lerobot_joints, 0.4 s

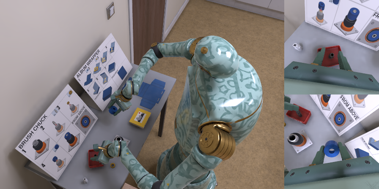R joints 53 37 -77 109 51 -82 -131, 487 -120 943, 54 15 -83, 66 -69 30, 43. L joints 39 26 -64 85 25 -60 -111, 562 121 877, 69 -14 -71, -20 -98 0, 41. Torso joints 430. Base. Camera 298 652 2137, 2 -60 -80, -100 -4 1
{"right_j1.pos": 52.6, "right_j2.pos": 37.5, "right_j3.pos": -76.8, "right_j4.pos": 109.1, "right_j5.pos": 50.8, "right_j6.pos": -81.6, "right_j7.pos": -130.7, "right_grip.pos": 39, "left_j1.pos": 39.2, "left_j2.pos": 26.1, "left_j3.pos": -63.5, "left_j4.pos": 85.3, "left_j5.pos": 25.2, "left_j6.pos": -60.0, "left_j7.pos": -110.5, "left_grip.pos": 38, "t1.pos": 429.5, "forward.pos": 0.0, "left.pos": 0.0, "turn_left.pos": 0.0}

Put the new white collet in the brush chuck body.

{"right_j1.pos": 52.6, "right_j2.pos": 37.5, "right_j3.pos": -76.8, "right_j4.pos": 109.1, "right_j5.pos": 50.7, "right_j6.pos": -81.5, "right_j7.pos": -130.7, "right_grip.pos": 30, "left_j1.pos": 37.5, "left_j2.pos": 35.0, "left_j3.pos": -59.0, "left_j4.pos": 93.4, "left_j5.pos": 29.0, "left_j6.pos": -64.7, "left_j7.pos": -107.0, "left_grip.pos": 42, "t1.pos": 430.1, "forward.pos": 0.1, "left.pos": -0.1, "turn_left.pos": 0.0}
